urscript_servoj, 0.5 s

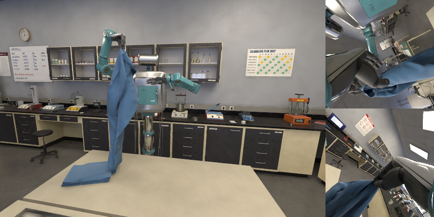R joints 103 29 -32 79 78 -90 -1, 498 -163 1013, 42 25 -87, 58 66 47, 0, tips 14 37 125, 21 47 125, 2 47 126. L joints 65 46 -56 106 141 -46 -134, 433 31 762, 54 -81 -21, 80 57 -15, 46, tips 15 -16 125, 21 -77 125, 4 -78 125. Torso joints 698. Base. Camera 1666 62 778, -98 6 -18, 6 100 1
servoj([1.7962, 0.5126, -0.5595, 1.3786, 1.3575, -1.5697, -0.0236]) # right
rq_move(255) # right
set_thumb([0.014, 0.037, 0.125]) # right
set_index([0.021, 0.047, 0.125]) # right
set_middle([0.002, 0.047, 0.126]) # right
servoj([1.1344, 0.8089, -0.9747, 1.8537, 2.4576, -0.8069, -2.3312]) # left
rq_move(132) # left
set_thumb([0.015, -0.016, 0.125]) # left
set_index([0.021, -0.077, 0.125]) # left
set_middle([0.004, -0.078, 0.125]) # left
set_torso([0.698])
set_base([0.000, 0.000, 0.0000])

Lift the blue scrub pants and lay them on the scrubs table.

servoj([1.7960, 0.5184, -0.5555, 1.3781, 1.3613, -1.5716, -0.0276]) # right
set_thumb([0.019, 0.067, 0.111]) # right
set_index([0.019, 0.029, 0.115]) # right
set_middle([0.006, 0.037, 0.120]) # right
servoj([1.1390, 0.8036, -0.9800, 1.8549, 2.4518, -0.8012, -2.3254]) # left
rq_move(133) # left
set_thumb([0.015, -0.017, 0.125]) # left
set_index([0.021, -0.078, 0.125]) # left
set_base([0.000, 0.125, 0.1005])
